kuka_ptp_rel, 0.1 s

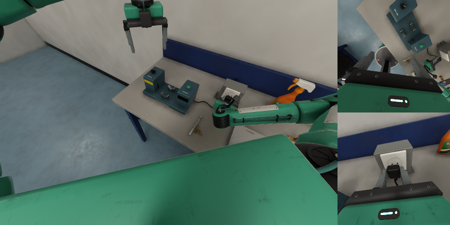R joints 62 70 -105 131 -12 -105 119, 478 -451 98, 68 -67 -28, -70 -72 1, 36. L joints 114 11 -91 80 113 -97 71, 577 -37 392, 0 0 -100, 0 -100 0, 110. Torso joints 690. Camera 125 -17 608, 54 -12 -83, -21 -98 0

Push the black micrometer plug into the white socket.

R: PTP_REL {A1 -0.09, A2 0.20, A3 -0.12, A4 -0.12, A5 -0.45, A6 0.48, A7 0.22}
R: GRIP(27.4)
